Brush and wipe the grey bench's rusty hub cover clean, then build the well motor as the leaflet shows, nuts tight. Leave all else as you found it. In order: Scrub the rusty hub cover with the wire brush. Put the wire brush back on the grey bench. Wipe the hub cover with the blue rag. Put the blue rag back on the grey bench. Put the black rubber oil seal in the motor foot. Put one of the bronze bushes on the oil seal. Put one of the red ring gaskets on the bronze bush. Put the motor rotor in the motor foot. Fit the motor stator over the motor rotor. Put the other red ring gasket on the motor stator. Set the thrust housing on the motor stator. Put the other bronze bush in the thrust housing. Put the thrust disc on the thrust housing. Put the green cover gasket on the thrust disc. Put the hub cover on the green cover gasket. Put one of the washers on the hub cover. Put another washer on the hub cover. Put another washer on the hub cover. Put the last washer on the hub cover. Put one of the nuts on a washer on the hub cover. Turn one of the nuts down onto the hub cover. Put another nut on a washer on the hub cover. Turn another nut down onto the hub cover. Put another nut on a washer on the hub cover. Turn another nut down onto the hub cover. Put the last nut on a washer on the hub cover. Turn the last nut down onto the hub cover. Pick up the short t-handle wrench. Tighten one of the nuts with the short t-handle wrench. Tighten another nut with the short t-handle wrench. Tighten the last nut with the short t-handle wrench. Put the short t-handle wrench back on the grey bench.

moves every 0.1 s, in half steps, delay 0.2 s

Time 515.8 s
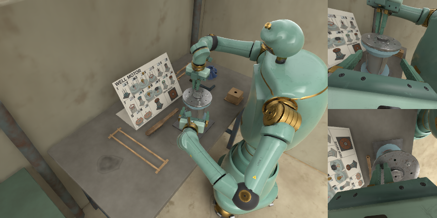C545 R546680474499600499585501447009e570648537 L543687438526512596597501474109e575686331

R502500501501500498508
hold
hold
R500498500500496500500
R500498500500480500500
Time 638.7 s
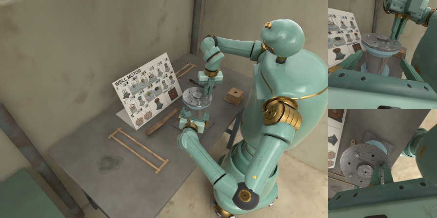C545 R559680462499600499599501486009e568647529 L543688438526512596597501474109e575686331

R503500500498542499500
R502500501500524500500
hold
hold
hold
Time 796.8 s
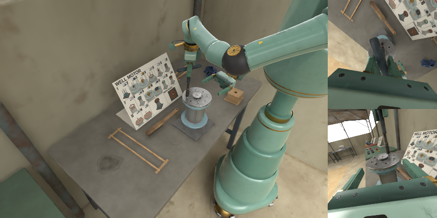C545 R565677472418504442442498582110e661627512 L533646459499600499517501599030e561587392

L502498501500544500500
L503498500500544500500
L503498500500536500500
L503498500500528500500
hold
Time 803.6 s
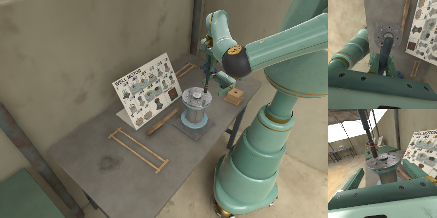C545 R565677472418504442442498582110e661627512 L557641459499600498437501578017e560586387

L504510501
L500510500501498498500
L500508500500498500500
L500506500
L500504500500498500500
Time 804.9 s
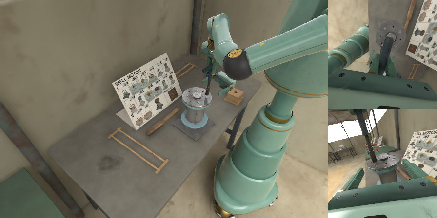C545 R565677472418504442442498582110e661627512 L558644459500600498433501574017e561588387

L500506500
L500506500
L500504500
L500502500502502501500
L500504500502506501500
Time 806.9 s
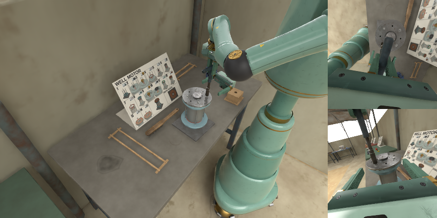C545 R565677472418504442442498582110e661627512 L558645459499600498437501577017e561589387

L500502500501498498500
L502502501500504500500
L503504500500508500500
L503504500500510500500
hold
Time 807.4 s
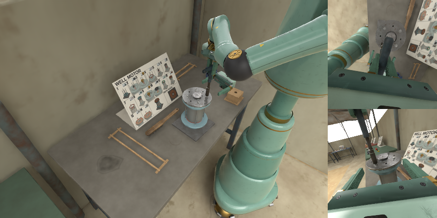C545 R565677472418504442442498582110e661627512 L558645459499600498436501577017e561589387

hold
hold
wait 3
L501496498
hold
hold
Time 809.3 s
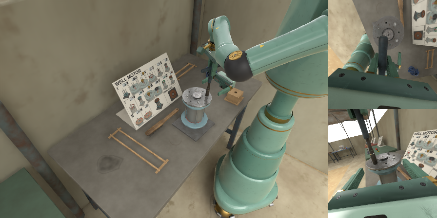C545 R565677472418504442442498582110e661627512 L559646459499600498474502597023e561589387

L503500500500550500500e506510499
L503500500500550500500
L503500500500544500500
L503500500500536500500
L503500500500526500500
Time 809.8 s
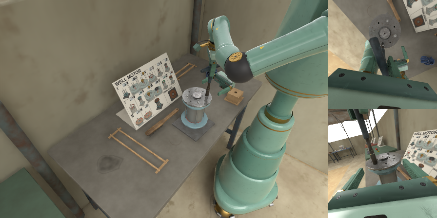C545 R565677472418504442442498582110e661627512 L559646459498600499508501600031e562591387

hold
hold
hold
L503500500501522498500
L503500500501530498500
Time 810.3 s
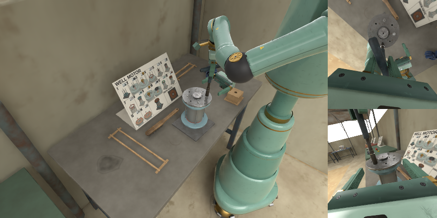C545 R565677472418504442442498582110e661627512 L559646459498600499515501599031e562591387

L503500500500538500500
L502500501500544500500
L502500501500542500500
L500500500500536500500
L501500498500528500500
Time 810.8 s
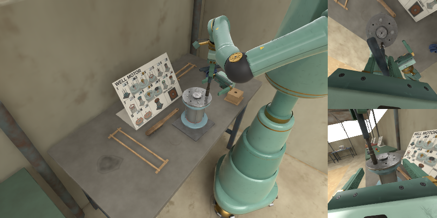C545 R565677472418504442442498582110e661627512 L559646459498600499532501595035e562591387

hold
hold
L501500498500528500500
L500500500500534500500
L501500498500538500500
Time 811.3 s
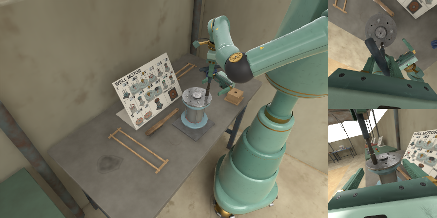C545 R565677472418504442442498582110e661627512 L559646459498600499537501593037e562591387

L503500500500538500500
L503498500500534500500
hold
hold
L503498500500518500500
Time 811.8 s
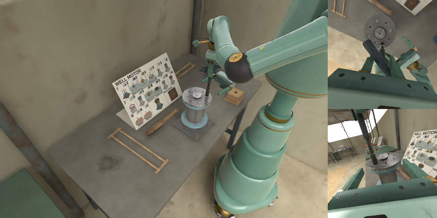C545 R565677472418504442442498582110e661627512 L559646459499600499544501590041e562591387

L503498500500508500500
L503498500500496500500
L502500501500482500500
L502498501500476500500
L500498500500474500500
L500498500500474500500
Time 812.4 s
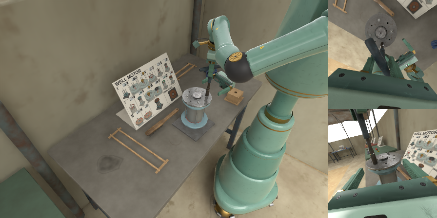C545 R565677472418504442442498582110e661627512 L559646459499600499530501595035e562590387

L500498500500476500500e504506498
L503498500500476500500e504506498
L503498500500474500500
L500500500500474500500
L500500500502474501500
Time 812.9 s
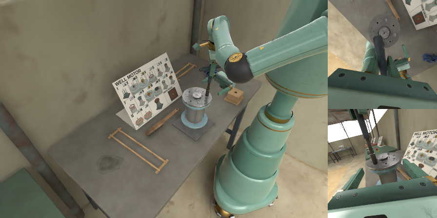C545 R565677472418504442442498582110e661627512 L559646459499600499501501600025e562591387

L500500500500472500500
L501500498500472500500
L501498498500476500500
L500498500500482500500
L500496500500490500500
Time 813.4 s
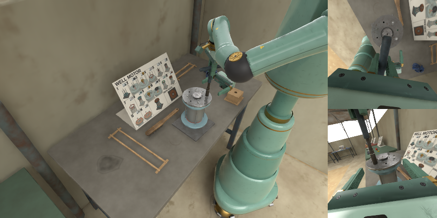C545 R565677472418504442442498582110e661627512 L559646459499600499474501596018e562590387

L500492500
L501488498
L500482500
L500476500
L502470501499500502500
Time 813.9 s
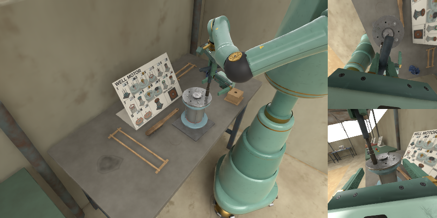C545 R565677472418504442442499582110e661627512 L559646459500600499469501595017e562590386

L503464502499494502500
L504476501499486502500
L502484501500474500500
L500486503498466499500
L500488503498462499500
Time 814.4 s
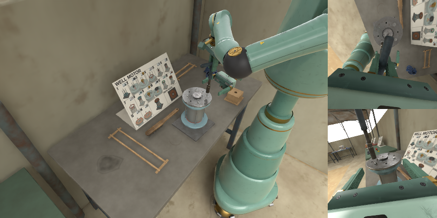C545 R565677472418504442442498582110e661627512 L559640460499600499460501591017e559586387

L502490501500462500500
L502490501500464500500
L502492501500464500500
L500494500500464500500e500498500
L500496500500464500500
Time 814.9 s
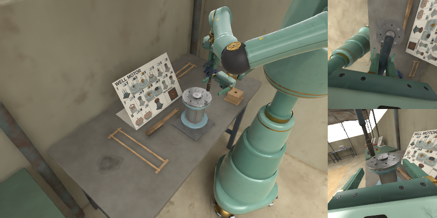C545 R565677472418504442442498582110e661627512 L559638460500600498432501573017e558583388

L501498498500464500500
R500498500500500500496 L503498500500464500500
R501494498 L500498500500464500500
R501490498500500500484 L500498500500464500500
R501482496 L500498500500464500500
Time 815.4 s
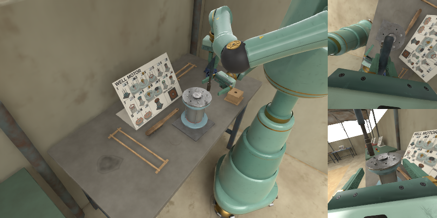C545 R565677472418504442442498582106e661627512 L559637460500600498412501547017e558582388

R499474494500500500482 L503498500500464500500
R501466491 L501498498500464500500
R503462490499500502480 L500498500500464500500
R501456488 L500496500500464500500
R500452490499500502489 L502498501500464500500
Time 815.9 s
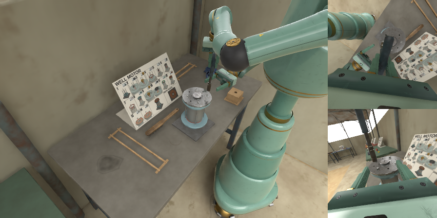C545 R565670470418504442442499582056e666626514 L559637460501600498401501515017e557580388

R500452490 L500498500500466500500
R501452488499500502500 L500498500500466500500
R502450487498500503500 L501498498500464500500e500500500
R501450488 L503498500500464500500
R500452490 L503498500500464500500
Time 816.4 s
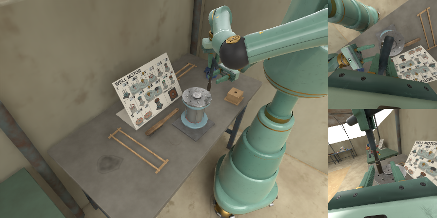C545 R565658467418503443442499582045e671625517 L559637460502600499401501483017e556579388

R501458491499500502500 L500498500500464500500
R501464491 L500498500500464500500
R500470493 L500498500500466500500
R501478496 L500498500500472500500
R500486497 L500498500500480500500
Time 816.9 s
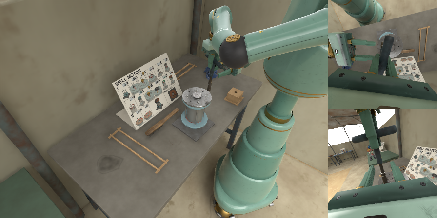C545 R565647465418502443443499582045e673624520 L559637460502600499412501452017e556578388

L501498498500488500500
hold
hold
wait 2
R499498492 L502498501
R496496485500500500495
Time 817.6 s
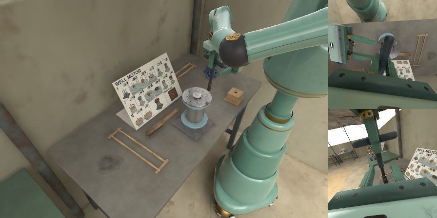C545 R565646465418501443443499582045e673624521 L559637460502600499417501444017e556577388

R489494482
R481496481500500500494
R479498485
R482498487500500500496
R488498489
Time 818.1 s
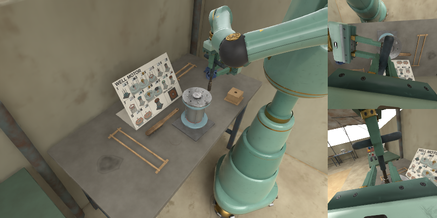C545 R562645461418501443443499582034e669625518 L559637460502600499417501444017e556577388

R493500492
hold
R500500500
R502500501500500500470
hold
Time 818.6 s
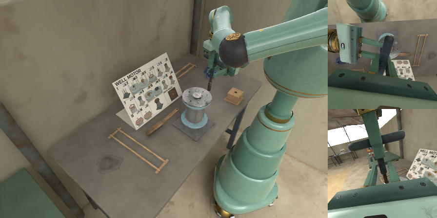C545 R559645459418501443443499582030e667625517 L559637460502600499417501444017e556577388

hold
hold
hold
R500498500
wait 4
L500500500500500500528
hold
hold
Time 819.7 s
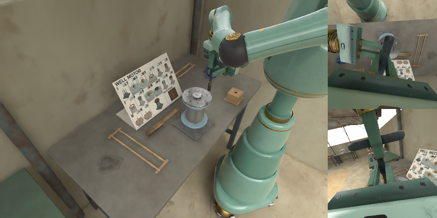C545 R559645459418501443443499582017e667625518 L559637460502600499417501444029e556577388

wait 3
L501494498
L501482498
L500464500
L500446500
L501440498500500500509
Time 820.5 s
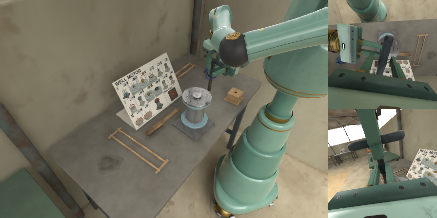C545 R559645459418501443443499582017e667625518 L559635460502600499417501444045e555575388

L501444498
R502500504503498500500 L495452489500498500512e491472491
R505500511507494500500 L487458473498496499500
R506500522516486499500 L479468457498492499507
R508498533523480499500 L472482447500490500500
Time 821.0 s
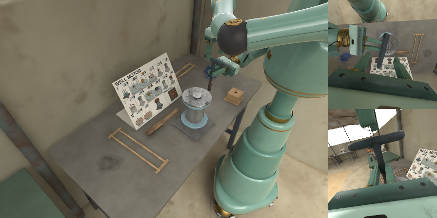C545 R559645460419502442442498581017e666625521 L559621458502600500418501443065e552566385

R509500541527478500500 L468494439500490500507
R510500544527478500500 L467498436500490500500
R513502544528476498500 L469498438498490499506
R513500544528476498500 L470498439498490499500
R511500545528476498500 L469496438499490502507e514502443
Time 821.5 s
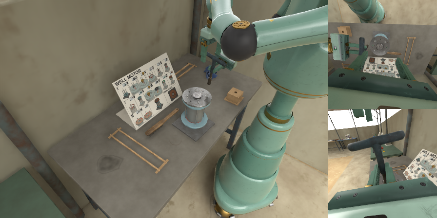C545 R562645469430517431429482568017e656614547 L551618444502600500423501436085e553563370

R510502547528478498500 L469496438499490502500
R512502548528476498500 L470496436500490500507
R513500547528476498500e450416555 L470496436500490500500
R512500548528476498500 L472496437500490500507
R512502548528478498500 L472496437498488499500
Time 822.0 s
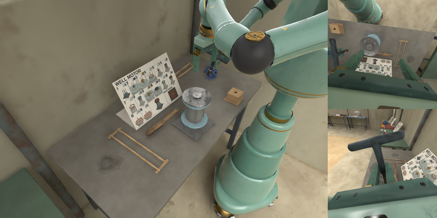C545 R565646481445537425417468545017e643594564 L543617428502600500429501429099e557562355

R512502548528476498500 L474496444498490499504
R512500548528476498500 L479496457499492502500
R512502548530476497500 L487498473
R512502548530478497500
R512500548528478498500e475444511
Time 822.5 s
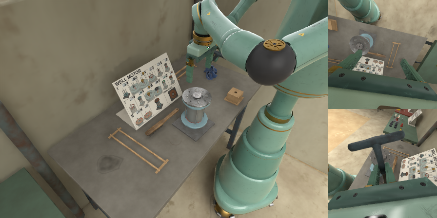C545 R568647493461556427410461518017e635576572 L536616414502600500435501424110e561561346

R511500550528476498500 L500500500
R511502550528476498500
R508504550530476497500
R506510549530476497500
R501516550528476498500
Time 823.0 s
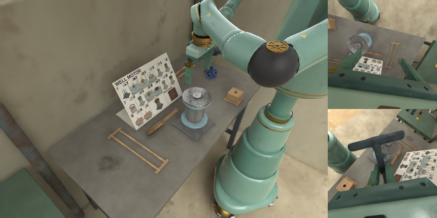C545 R571648506476574438408462490017e630564574 L535616413502600499435501424110e561561346

R500520552528476498500
R498522550530476500500
R500522552531478498500
R498520550530478497500
R497520552528476498500e480500490
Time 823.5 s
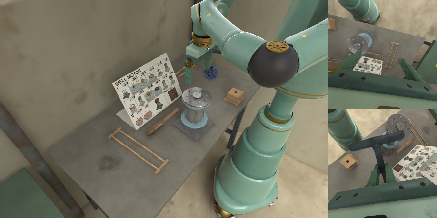C545 R571653519488589456413469462017e625559572 L535616413502600499435501424110e561561346

R496520554528476498500e486508492
R496522554528476498500e484506491
R497520552528478498500e481504489
R496518554530478500500e483504490
R496518554530476500500e489510492
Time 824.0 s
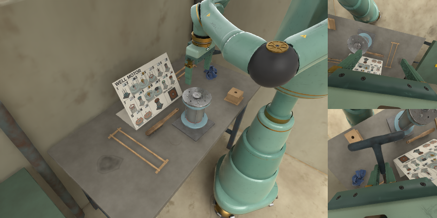C545 R570659533497597478422484439017e621559570 L535616413502600499435501424110e561561346

R496518546527478497500e489514492
R496512536521484498500e490510493
R498508523513490499500
hold
hold
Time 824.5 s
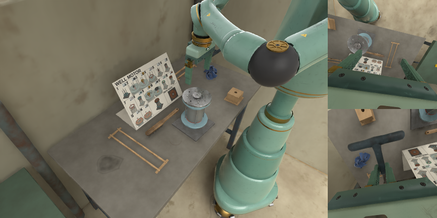C545 R570663545500600500434500425017e618562569 L535616413502600499435501424110e561561346

hold
hold
hold
R502500497
hold
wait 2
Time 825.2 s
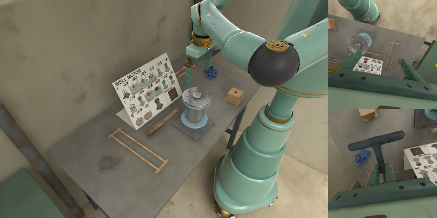C545 R570664545500600501435501424017e618562568 L535616413502600499435501424110e561561346

R500500500 L502502501
R503510500e503516502 L502512501e499508502
R503522500e506532502 L500524500e498516499
R503536500e506544502 L501536498e498526499
R497544500e503550500 L501546498e498532499
R500548500e503552500 L500548500e498536499
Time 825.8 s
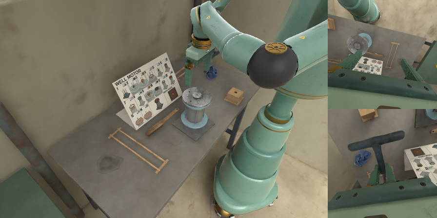C545 R570667545500600501435501424017e619567569 L535620413502600499435501424110e561564346

R501542498e502546501 L500542500e497536500
R501542498e503546502 L502542501e498538499
R503542500e503548502 L503544500e498540499
R502542501e503548502 L501544498e498538499
R500542500e502546501 L501542498e498538499
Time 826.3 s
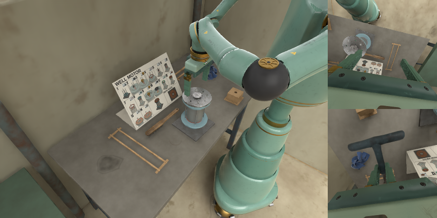C545 R570680545500600501435501424017e620581569 L535632413502600499435501424110e560574346

R500538500e502544501 L501540498e498538499
R500534500e503540502 L500536500e497534500
R501536498e503540502 L500538500e497534500
R501534498e500540503 L502534501e497534500
R501538498e500544503 L501540498e498538499
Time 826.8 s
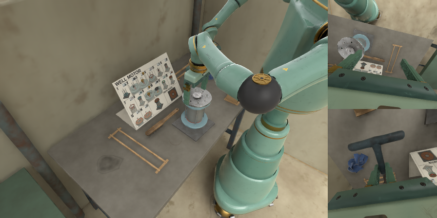C545 R570690545500600501435501424017e620592569 L535643413502600499435501424110e560584346

R500538500e502544504 L501540498e497536498
R503540500e502548504 L501542498e496538499
R500536500e505546506 L502536501e496536499
R502526501e506540505 L502526501e496530499
R502512501e505526504 L501514498e498514499
